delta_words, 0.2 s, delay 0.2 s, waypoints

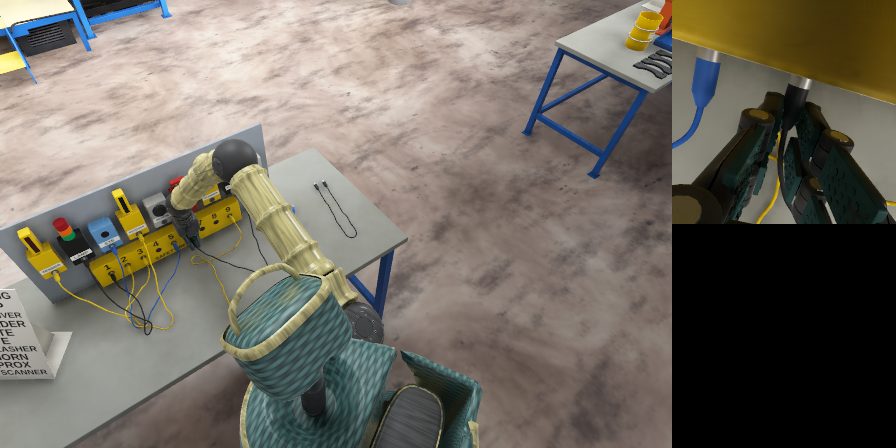R -540 1359 1054, -4 100 6, 81 0 59, 13. Base. Camera 1433, 1 76 65, 100 -1 0

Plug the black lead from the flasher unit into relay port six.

R up 2 away 1 tipaway 0 open 17 B500500500
